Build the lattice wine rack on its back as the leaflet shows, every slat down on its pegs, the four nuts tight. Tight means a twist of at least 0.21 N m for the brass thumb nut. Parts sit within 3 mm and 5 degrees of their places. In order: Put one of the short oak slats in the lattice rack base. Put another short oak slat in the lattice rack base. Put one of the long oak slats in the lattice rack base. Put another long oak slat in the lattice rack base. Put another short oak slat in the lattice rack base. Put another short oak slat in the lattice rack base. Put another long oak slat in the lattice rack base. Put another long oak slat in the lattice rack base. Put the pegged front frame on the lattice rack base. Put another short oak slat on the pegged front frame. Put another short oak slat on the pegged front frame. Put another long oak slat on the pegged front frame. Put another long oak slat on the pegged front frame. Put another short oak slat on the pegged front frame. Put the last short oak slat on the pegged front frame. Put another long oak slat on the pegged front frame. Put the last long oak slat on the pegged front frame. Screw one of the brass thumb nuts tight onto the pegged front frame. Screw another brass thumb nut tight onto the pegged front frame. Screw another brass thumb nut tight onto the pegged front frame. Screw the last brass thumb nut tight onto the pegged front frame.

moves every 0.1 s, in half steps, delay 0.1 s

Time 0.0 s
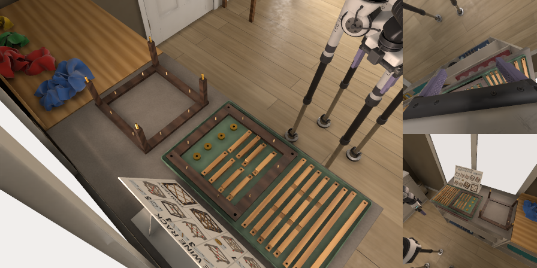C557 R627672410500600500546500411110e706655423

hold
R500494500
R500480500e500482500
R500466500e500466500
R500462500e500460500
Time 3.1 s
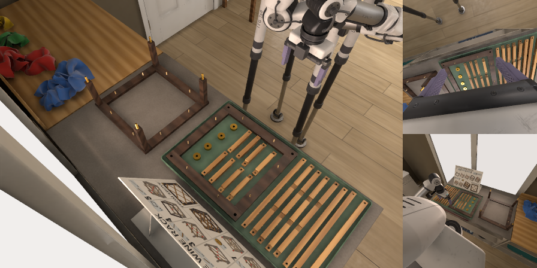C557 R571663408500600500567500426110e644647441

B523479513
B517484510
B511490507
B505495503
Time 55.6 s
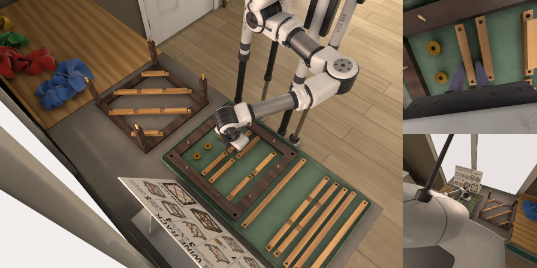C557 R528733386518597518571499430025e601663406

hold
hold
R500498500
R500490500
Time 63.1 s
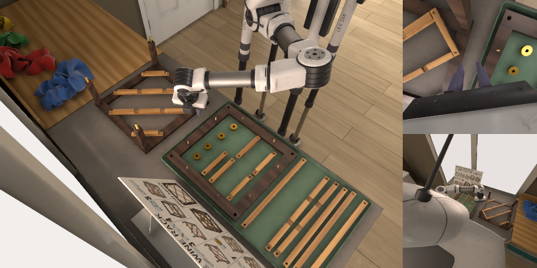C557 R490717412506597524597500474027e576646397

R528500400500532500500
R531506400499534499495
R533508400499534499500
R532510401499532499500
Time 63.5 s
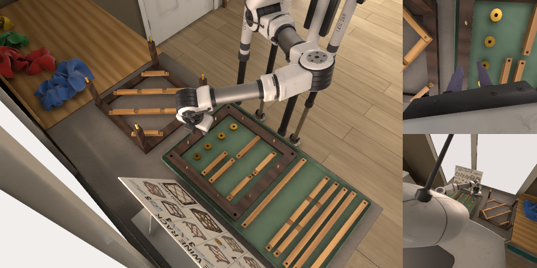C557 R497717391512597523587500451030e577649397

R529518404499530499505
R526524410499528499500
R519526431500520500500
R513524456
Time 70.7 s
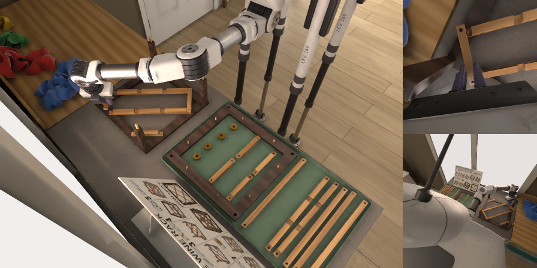C557 R403724433500597526600500500015e493656415

hold
hold
hold
R499508501
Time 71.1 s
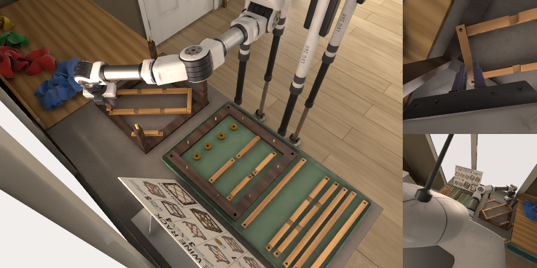C557 R405725433500597526600500501015e495655413

R499518501
R500520500
R501516499
hold
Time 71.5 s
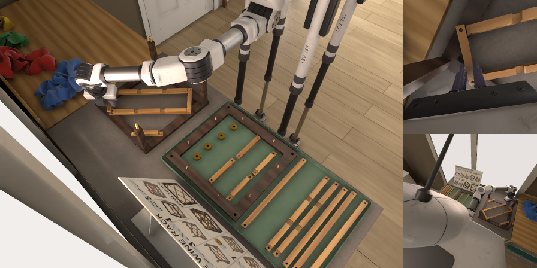C557 R405728433500597526600500501015e494657414

R501502501
R500500503
hold
R499502501
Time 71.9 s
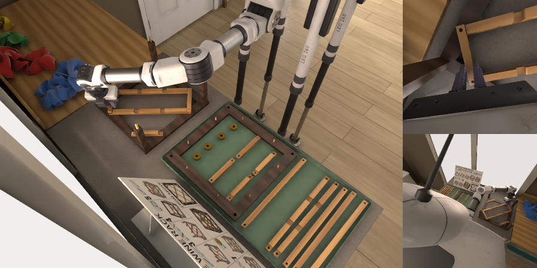C557 R405729433500597526600500501015e494657413

R497502500
R499506499
R500510500
R500512500
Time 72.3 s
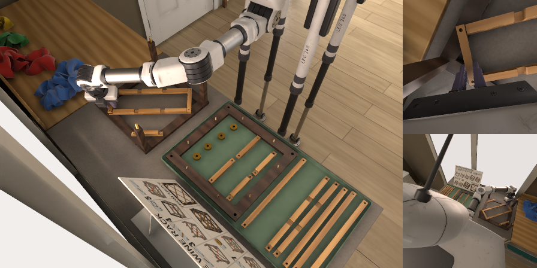C557 R405729433500597526600500501015e494658414

R500504500
hold
hold
R500504500500500500515
R500504500500500500512
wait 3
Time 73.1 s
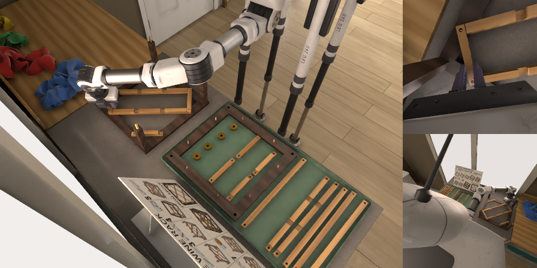C557 R405730433500597526600500501017e494658414

hold
R503478497
R510442493500498500500
R526422480497488500500
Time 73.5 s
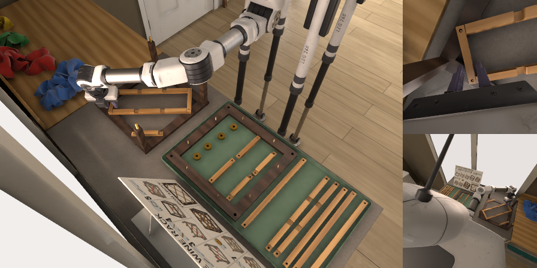C557 R406727433500597526600500501027e495658413

R547422465497472500500
R565434452497460500500e582436458
R574448444496456499500
R580458441497456497503
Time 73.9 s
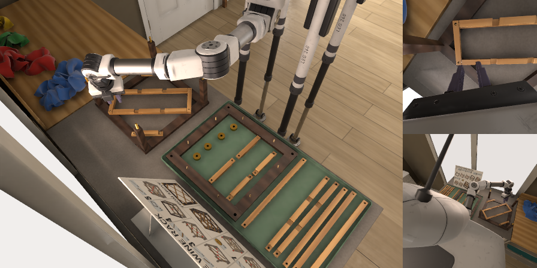C557 R417712424494597522597501523027e507645406

R584466437497456497500
R585470433496456496500
R584472431496456496500e594480481
R584476431497456497495e592492482
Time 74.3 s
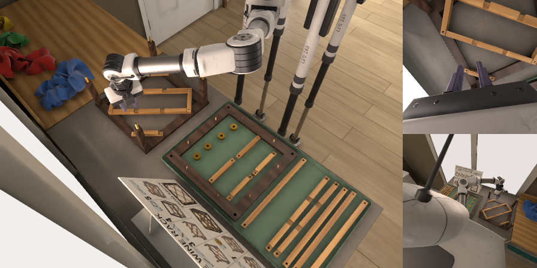C557 R435704410490598516584500554030e528635400

R585482433497456497500e593504484
R585482433496456496500e588498492
R588484433497456494505e583502496
R588484433497456494500e582504501
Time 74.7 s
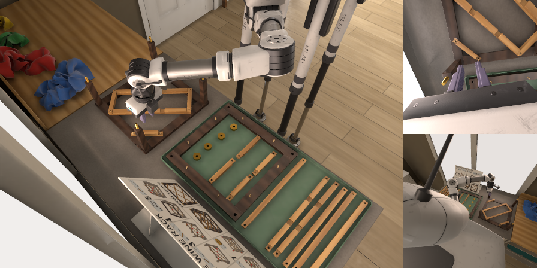C557 R453700395487599509561500579025e548634397

R588486436499456496500e578496508
R588486436499456496500e573490512
R591486436499456496500e571508509
R592490434500458494500e568510512
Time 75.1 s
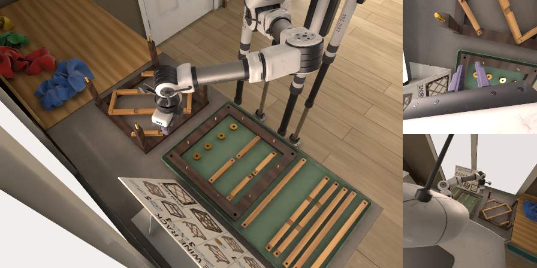C557 R473696381488599504532500595025e566634398

R592494434499456493500e559498517
R590492434499456493500e551488520
R587494434500456494500
R588496433500456494500
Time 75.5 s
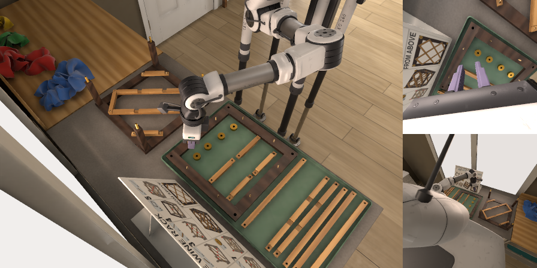C557 R493694366491600500499500600025e580634401

R587500434500456494500
R585500433501456496500
R588502433501456496500
R590506434500456494500
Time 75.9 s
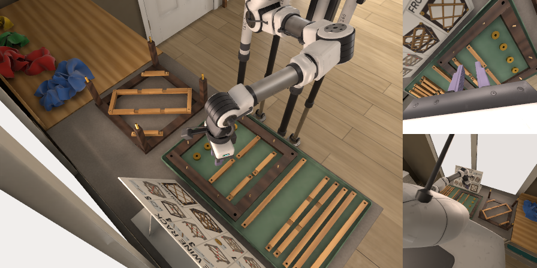C557 R512694351495600499466499594025e587633405

R590510434500456494500
R588514436503458494500
R590516437504458496500
R581530443503466497500
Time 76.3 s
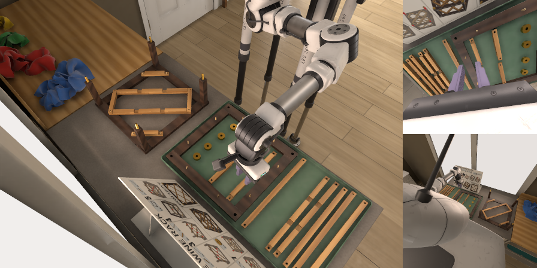C557 R531697337499600500437499578025e591634406

R568556452500484497500
R544578468499496499500
R519592485
R504590496
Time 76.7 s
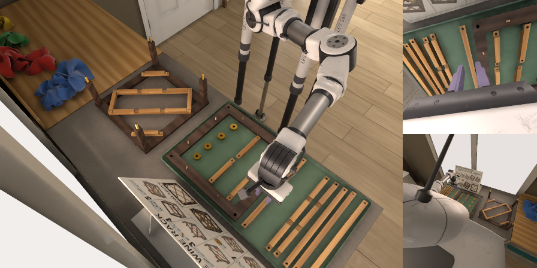C557 R544710328500600501428499569025e592641404

R500574500
R500546500
R500518500
hold
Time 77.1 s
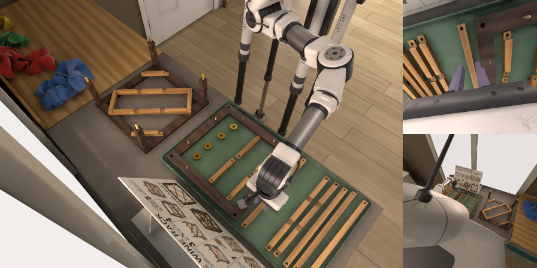C557 R544723328500600500428500570025e592649403

hold
R500500500
R500506500
R499518499
R499528496
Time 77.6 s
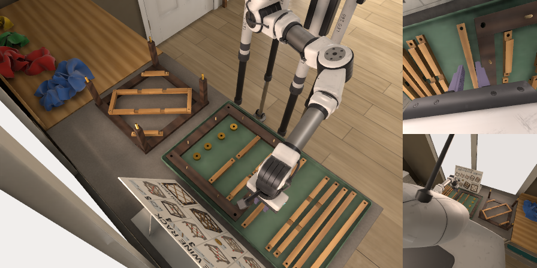C557 R544725328500600500428500570025e592650403

R500532497
R499532499
R499526501
R499518501
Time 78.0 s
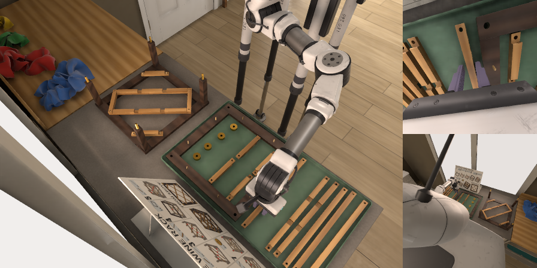C557 R544731327500600500428500570025e592653402

hold
hold
R500498500500500500475
hold
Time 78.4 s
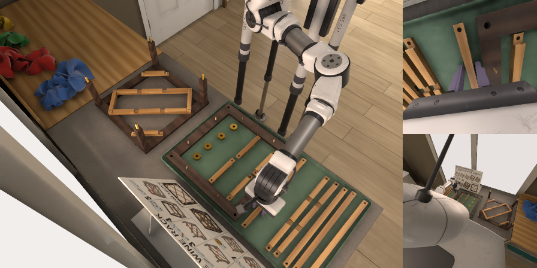C557 R544733327500600500428500570025e592654401

hold
hold
hold
R500492500
R499478499
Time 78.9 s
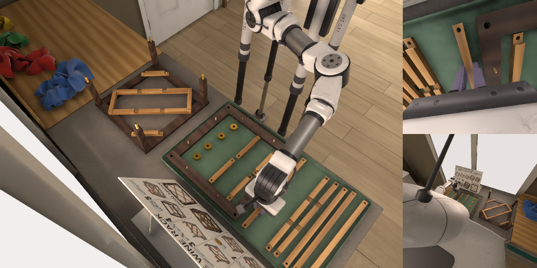C557 R544733327500600500428500570015e592654401

R500458497
R500444500
R499442501
R497446500
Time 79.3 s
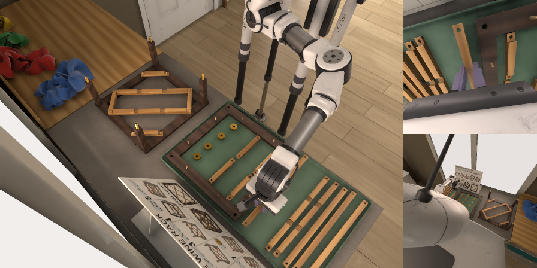C557 R544725327500600500428500570015e592650402

R500462500
R501476501
R503490500
hold
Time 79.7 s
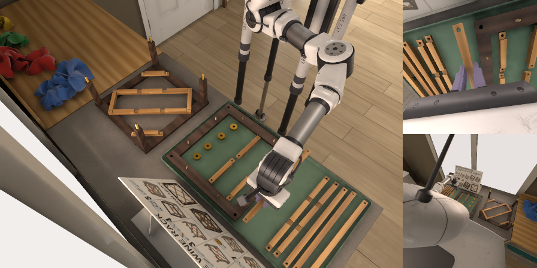C557 R543716327500600500428500570015e592646403

R500500500
hold
R497494503
R484472518500496500500
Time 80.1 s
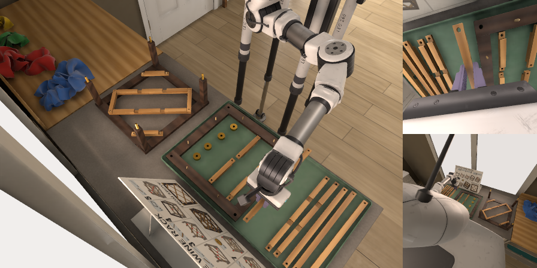C557 R544715327500600500428500570015e592646403

R469446534500492500500
R453438552500486500500
R440446567500482500500
R434456576501482499500
